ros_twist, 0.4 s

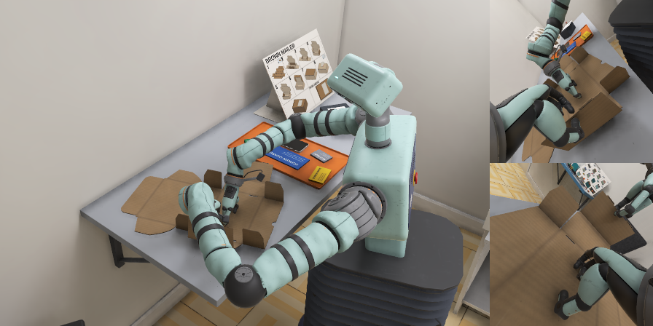R 464 32 1, 0 0 -100, 7 100 0, 30, tips 13 10 91, 13 68 91, 5 37 63. L 458 181 105, 0 0 -100, -11 99 0, 6, tips 14 -24 91, 16 -48 92, 5 -38 54. Base. Camera 26 1156 1098, 27 -77 -59, -94 -33 0

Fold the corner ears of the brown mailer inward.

right_twist: {linear: {x: 0.000, y: 0.000, z: 0.000}, angular: {x: 0.00, y: 0.00, z: 0.00}}
right_gripper: {position: 0.033}
right_thumb: {thumb_x: 0.000, thumb_y: 0.000, thumb_z: 0.000}
right_index: {index_x: 0.000, index_y: 0.000, index_z: 0.000}
right_middle: {middle_x: 0.000, middle_y: 0.000, middle_z: 0.000}
left_twist: {linear: {x: -0.125, y: -0.040, z: 0.056}, angular: {x: -0.01, y: 0.00, z: 0.00}}
left_gripper: {position: 0.004}
left_thumb: {thumb_x: 0.001, thumb_y: -0.018, thumb_z: -0.005}
left_index: {index_x: 0.001, index_y: 0.018, index_z: -0.005}
left_middle: {middle_x: 0.000, middle_y: 0.002, middle_z: 0.013}
cmd_vel: {linear: {x: 0.000, y: 0.000}, angular: {z: 0.000}}
